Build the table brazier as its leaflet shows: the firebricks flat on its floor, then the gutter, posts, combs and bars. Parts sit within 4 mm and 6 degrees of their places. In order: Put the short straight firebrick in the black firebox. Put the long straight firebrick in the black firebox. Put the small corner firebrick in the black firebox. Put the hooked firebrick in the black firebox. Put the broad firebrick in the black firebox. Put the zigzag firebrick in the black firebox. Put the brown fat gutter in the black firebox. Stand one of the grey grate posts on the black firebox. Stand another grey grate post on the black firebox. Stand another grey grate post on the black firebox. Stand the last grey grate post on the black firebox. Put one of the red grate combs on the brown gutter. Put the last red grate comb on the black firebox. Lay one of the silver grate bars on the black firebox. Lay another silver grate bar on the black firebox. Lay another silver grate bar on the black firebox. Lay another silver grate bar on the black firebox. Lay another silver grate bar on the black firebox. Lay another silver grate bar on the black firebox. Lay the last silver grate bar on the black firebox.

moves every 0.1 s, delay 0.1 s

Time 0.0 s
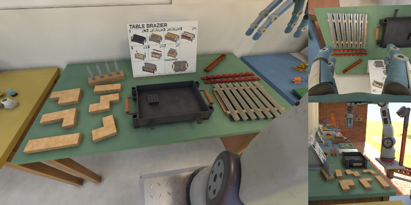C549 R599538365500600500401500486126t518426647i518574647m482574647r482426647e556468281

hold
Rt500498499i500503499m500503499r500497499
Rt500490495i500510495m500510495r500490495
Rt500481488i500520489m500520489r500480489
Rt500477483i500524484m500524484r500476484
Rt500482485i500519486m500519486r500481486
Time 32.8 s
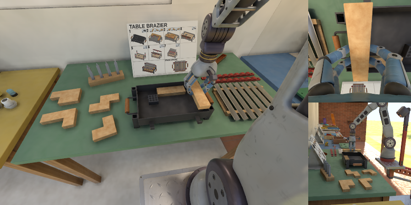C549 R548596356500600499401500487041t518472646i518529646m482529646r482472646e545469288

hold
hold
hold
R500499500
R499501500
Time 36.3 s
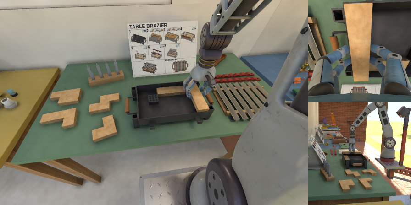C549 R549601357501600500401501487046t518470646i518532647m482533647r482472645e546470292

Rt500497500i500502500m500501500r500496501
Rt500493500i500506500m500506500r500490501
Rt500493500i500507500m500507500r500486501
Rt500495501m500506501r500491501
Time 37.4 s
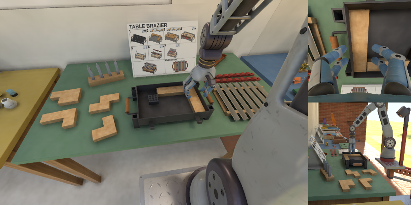C549 R549601357501600500401501487061t518461647i518538646m482539647r482461647e546470292

R498490499t500498500i500503501m500501500r500499500
R490482497500499500500t500496500i500505501m500504500r500496500
R481477494t500499500i500502500m500501500r500499500
R476476493500498500500t500497500i500504500m500504500r500496500
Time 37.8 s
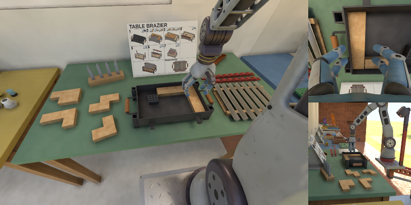C549 R546596356501600500401501486067t518459647i518541647m482541647r482459647e545469289

R477480493500497501500t500498500i500502500m500502500r500498500
R482486495t500495500i500505500m500505500r500495500
R488491497500499501500t500493500i500507500m500507500r500493500
R494496499t500493500m500507500r500493500
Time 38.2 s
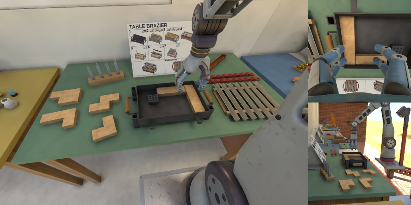C549 R537588354500600500401500483074t518455647i518545647m482545647r482455647e543467280

Rt500496500i500504500
hold
hold
R496501500t500499500i500501500
R490501498500499500500m500501500r500499500
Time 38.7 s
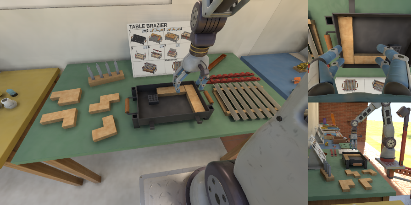C549 R536588353500600500401500483084t518450647i518550647m482550647r482450647e542467279

R480500494t500498500i500502500m500502500r500498500
R471500491500498500500t500499500
R463501486500497500500t500497500i500504500m500503500r500497500
R458502482500497500500t500499500i500502500m500501500r500499500
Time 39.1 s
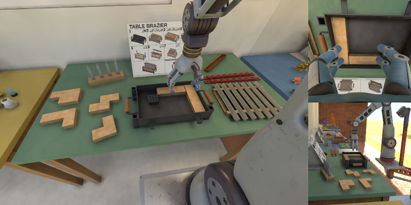C549 R529588351500600500402500481087t518448647i518551647m482552647r482448647e541466278

R455502481500496500500t500496500i500504500m500504500r500496500
R454503483500496501500t500499500i500501500m500501500r500499500
R454503482500497501500t500496500i500504500m500504500r500496500
R453502481500497501500t500499500i500501500m500501500r500499500
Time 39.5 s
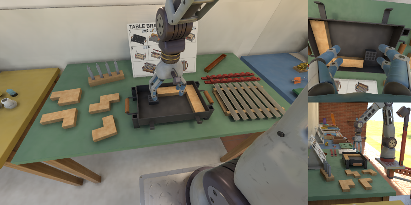C549 R510589344501600500403501476093t518445647i518555647m482554647r482446647e537466276

R452501481499496501500t500496500i500504500m500505500r500495500
R452500482499496501500t500499500i500501500m500502500r500498500
R451501481500497500500t500496500i500504500m500504500r500496500
R450501480500497501500t500499500i500502500m500501500r500499500
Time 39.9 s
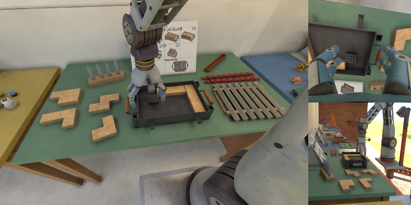C549 R490590336501600500404501471099t518442647i518557647m482558647r482442647e531467276

R452504480499496501500t500496500i500505500m500504500r500496500
R454507481499496501500t500499499i500502499m500502499r500498499
R455512482500497501500t500496499i500504499m500505499r500496499
R457517483500497501500t500499500i500501500m500502500r500498500
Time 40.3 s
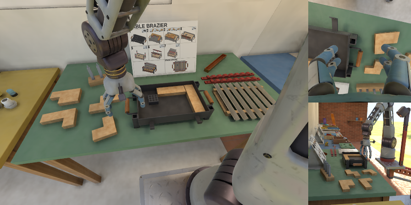C549 R470591327501600500406501466106t518439647i518561647m482561647r482439647e523468278

R460526482500497500500t500496500i500504500m500504500r500496500
R464533482500497501500t500496500i500504500m500503500r500496500
R472533486499498501500t500497500
R479528490499499501500
